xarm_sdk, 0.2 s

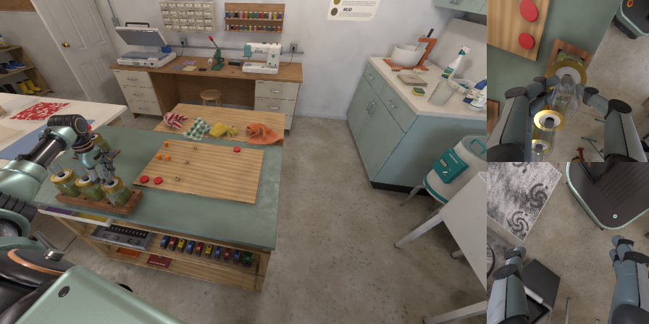R 51 -299 640, -18 -4 -98, 61 78 -15, 126, tips 0 -75 146, 12 74 147, -12 74 147. L 395 706 1031, 0 0 -100, -88 -48 0, 23, tips 0 20 144, 12 -20 146, -12 -21 146. Base. Camera 128 32 1588, 67 26 -69, 37 -93 0
right.set_servo_cartesian([51.2, -299.4, 639.7, -171.6, -6.4, 141.0])
right.set_gripper_position(850)
right.move_thumb(0.0, -74.9, 145.6)
right.move_index(11.5, 73.7, 146.7)
right.move_middle(-11.5, 73.7, 146.7)
left.set_servo_cartesian([395.2, 705.8, 1031.3, 179.7, 0.0, -61.2])
left.set_gripper_position(156)
left.move_thumb(0.0, 19.9, 143.8)
left.move_index(11.5, -20.1, 145.6)
left.move_middle(-11.5, -20.5, 145.7)
base.move(0.0, 0.0, 0.0)

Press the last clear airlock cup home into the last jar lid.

right.set_servo_cartesian([51.2, -299.5, 639.7, -171.6, -6.4, 141.0])
right.move_index(11.5, 73.6, 146.8)
right.move_middle(-11.5, 73.6, 146.8)
left.set_servo_cartesian([395.0, 706.5, 1025.9, 179.8, 0.0, -61.1])
left.set_gripper_position(58)
left.move_thumb(0.0, -7.1, 130.8)
left.move_index(11.5, 3.4, 135.8)
left.move_middle(-11.5, 3.4, 135.7)
